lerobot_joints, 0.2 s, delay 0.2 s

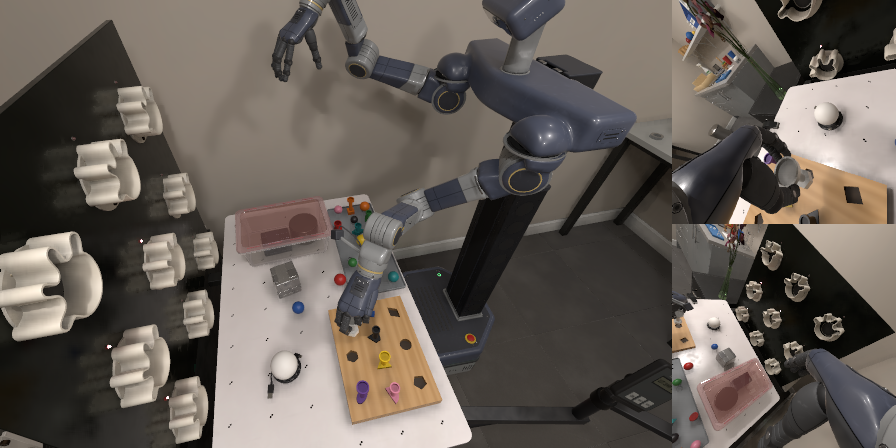R joints 23 110 -35 56 72 -109 3, 552 -151 571, 0 0 -100, 85 52 0, 96, tips 15 -12 123, 21 106 124, 4 106 125, -13 107 122, -28 104 102. L joints -30 51 63 97 -50 -79 1, 522 364 171, -1 0 -100, -66 -75 1, 38, tips 16 -20 124, 24 -72 126, 6 -74 125, -10 -43 58, -22 -41 52. Torso joints 617. Base. Camera 605 750 881, -10 -70 -70, -99 17 -3
{"right_j1.pos": 23.1, "right_j2.pos": 110.4, "right_j3.pos": -34.6, "right_j4.pos": 56.1, "right_j5.pos": 72.5, "right_j6.pos": -109.5, "right_j7.pos": 2.7, "right_grip.pos": 100, "right_thumb_x.pos": 15.0, "right_thumb_y.pos": -12.0, "right_thumb_z.pos": 123.1, "right_index_x.pos": 21.1, "right_index_y.pos": 105.6, "right_index_z.pos": 124.2, "right_middle_x.pos": 4.0, "right_middle_y.pos": 106.2, "right_middle_z.pos": 125.3, "right_ring_x.pos": -12.5, "right_ring_y.pos": 106.7, "right_ring_z.pos": 121.6, "right_little_x.pos": -28.1, "right_little_y.pos": 104.4, "right_little_z.pos": 102.2, "left_j1.pos": -29.8, "left_j2.pos": 50.7, "left_j3.pos": 62.8, "left_j4.pos": 97.0, "left_j5.pos": -50.4, "left_j6.pos": -78.7, "left_j7.pos": 1.0, "left_grip.pos": 39, "left_thumb_x.pos": 15.7, "left_thumb_y.pos": -20.0, "left_thumb_z.pos": 124.5, "left_index_x.pos": 23.6, "left_index_y.pos": -72.1, "left_index_z.pos": 125.6, "left_middle_x.pos": 5.8, "left_middle_y.pos": -73.8, "left_middle_z.pos": 125.3, "left_ring_x.pos": -10.1, "left_ring_y.pos": -42.5, "left_ring_z.pos": 57.5, "left_little_x.pos": -21.6, "left_little_y.pos": -41.1, "left_little_z.pos": 52.3, "t1.pos": 616.8, "forward.pos": 0.0, "left.pos": 0.0, "turn_left.pos": 0.0}

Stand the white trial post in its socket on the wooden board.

{"right_j1.pos": 23.1, "right_j2.pos": 110.4, "right_j3.pos": -34.6, "right_j4.pos": 56.1, "right_j5.pos": 72.5, "right_j6.pos": -109.5, "right_j7.pos": 2.7, "right_grip.pos": 100, "right_thumb_x.pos": 14.9, "right_thumb_y.pos": -11.9, "right_thumb_z.pos": 123.1, "right_index_x.pos": 21.1, "right_index_y.pos": 105.6, "right_index_z.pos": 124.3, "right_middle_x.pos": 3.9, "right_middle_y.pos": 106.2, "right_middle_z.pos": 125.3, "right_ring_x.pos": -12.6, "right_ring_y.pos": 106.7, "right_ring_z.pos": 121.6, "right_little_x.pos": -28.2, "right_little_y.pos": 104.3, "right_little_z.pos": 102.2, "left_j1.pos": -24.8, "left_j2.pos": 45.1, "left_j3.pos": 66.2, "left_j4.pos": 91.1, "left_j5.pos": -40.7, "left_j6.pos": -70.6, "left_j7.pos": -3.1, "left_grip.pos": 25, "left_thumb_x.pos": 15.5, "left_thumb_y.pos": -22.7, "left_thumb_z.pos": 124.5, "left_index_x.pos": 23.7, "left_index_y.pos": -70.0, "left_index_z.pos": 125.6, "left_middle_x.pos": 6.7, "left_middle_y.pos": -71.7, "left_middle_z.pos": 125.3, "left_ring_x.pos": -10.0, "left_ring_y.pos": -41.3, "left_ring_z.pos": 60.6, "left_little_x.pos": -20.7, "left_little_y.pos": -40.1, "left_little_z.pos": 55.3, "t1.pos": 616.8, "forward.pos": 0.1, "left.pos": 0.0, "turn_left.pos": 0.0}
